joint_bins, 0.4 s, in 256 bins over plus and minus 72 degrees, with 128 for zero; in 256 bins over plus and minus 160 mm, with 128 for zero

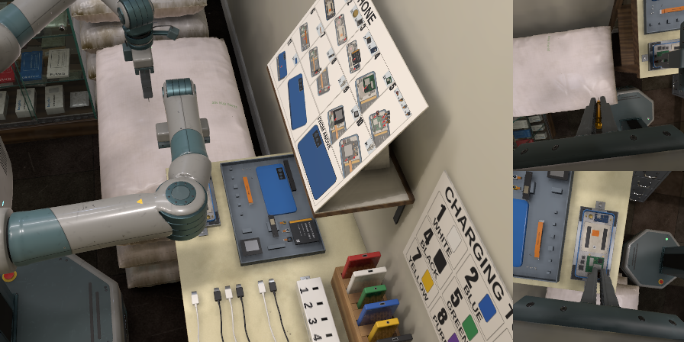R joints 87 2 -92 90 -93 98 0, 541 74 29, -1 -18 -98, -100 2 0, 7. L joints 87 58 -72 127 98 -103 70, 470 292 141, 0 0 -100, 0 -100 0, 10. Torso joints 629. Base. Camera 474 -846 1219, 17 59 -79, 98 -21 5

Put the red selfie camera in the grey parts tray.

129 128 129 128 129 129 128 13 128 128 128 128 128 128 128 0 128 128 128 128
